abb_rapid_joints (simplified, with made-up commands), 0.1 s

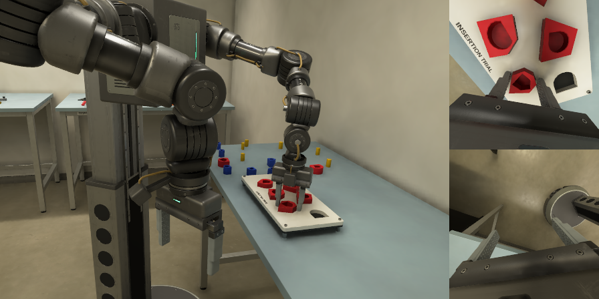R joints 103 76 -125 122 -69 -9 -114, 346 -476 1007, 0 0 -100, -92 38 0, 110. L joints 78 -6 -113 74 -66 -5 76, 479 -13 901, 0 0 -100, 100 -9 0, 55. Torso joints 885. Base. Camera 538 -934 1357, -27 91 -31, 96 29 4
T_ROB_R: MoveAbsJ [103.1,76.4,-125.2,122.5,-69.2,-9.2,-114.1], v10, fine, tool0;
T_ROB_R: g_MoveTo 110.0;
T_ROB_L: MoveAbsJ [78.4,-5.9,-113.0,74.3,-66.3,-5.3,76.4], v10, fine, tool0;
T_ROB_L: g_MoveTo 54.7;
Set_torso [884.9];
Set_base [0.0,0.0,0.0];

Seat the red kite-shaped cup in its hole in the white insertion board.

T_ROB_L: g_MoveTo 62.9;
Set_base [-0.1,0.0,0.0];
